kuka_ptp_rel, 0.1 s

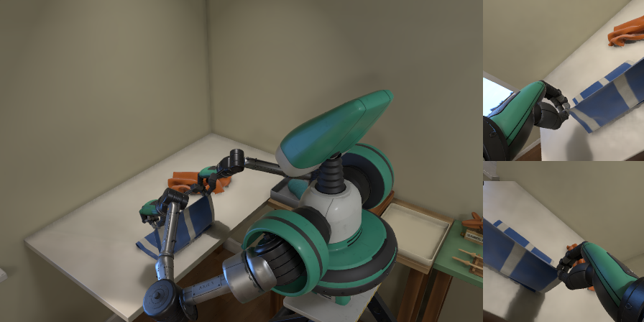R joints 49 34 -45 108 23 -81 46, 570 -119 155, 14 1 -99, 99 3 14, 0, tips 16 44 122, 23 55 124, 6 55 124, -10 43 56, -22 42 51. L joints 57 39 -54 106 31 -75 49, 576 121 156, 13 -1 -99, -99 8 -13, 0, tips 15 -43 122, 23 -56 124, 6 -54 123, -10 -43 56, -22 -42 51. Torso joints 275. Base. Camera -325 833 1072, 52 -68 -51, -79 -61 0

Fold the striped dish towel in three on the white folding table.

R: PTP_REL {A1 0.73, A2 -0.72, A3 0.04, A4 -1.94, A5 0.76, A6 0.19, A7 -0.87}
L: PTP_REL {A1 0.75, A2 -1.03, A3 -0.16, A4 -2.05, A5 0.62, A6 -0.06, A7 -1.05}
